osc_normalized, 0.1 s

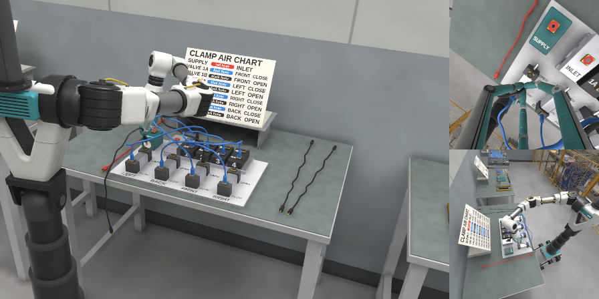R 589 -106 981, -20 18 -96, -10 -98 -17, 2, tips 0 -6 201, 5 3 200, -10 3 201. Base. Camera -934 -678 1803, 86 14 -48, 18 -98 5

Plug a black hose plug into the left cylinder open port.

[0.002, 0.001, -0.001, 0.000, 0.000, 0.000, 1.00, 0.000, 0.000, 0.000, 0.000, 0.000, 0.000, 0.000, 0.000, 0.000, 0.000, 0.000, 0.000]
